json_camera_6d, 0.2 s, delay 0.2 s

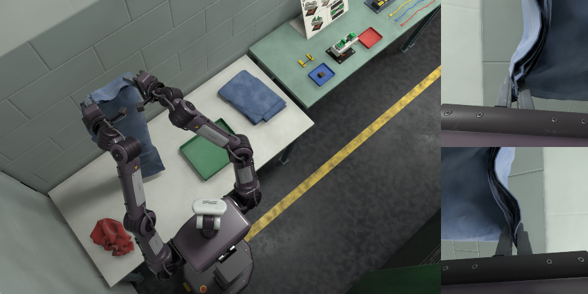R -336 -246 1333, -81 -38 45, -19 -56 -81, 7. L -468 -159 1300, -53 -63 57, 18 58 80, 8. Base. Camera 2206, 1 -36 -93
{"right": {"position": [-0.336, -0.246, 1.333], "rotation": [-0.556, 0.739, -0.381, -0.189, -0.558, -0.808], "gripper": 0.007}, "left": {"position": [-0.468, -0.159, 1.300], "rotation": [0.830, -0.523, 0.194, 0.179, 0.579, 0.795], "gripper": 0.008}, "base": [0.000, 0.000, 0.000]}

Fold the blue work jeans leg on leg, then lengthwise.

{"right": {"position": [-0.351, -0.242, 1.370], "rotation": [-0.549, 0.743, -0.383, -0.191, -0.557, -0.808], "gripper": 0.005}, "left": {"position": [-0.481, -0.150, 1.335], "rotation": [0.824, -0.533, 0.190, 0.181, 0.567, 0.803], "gripper": 0.005}, "base": [0.000, 0.000, 0.000]}
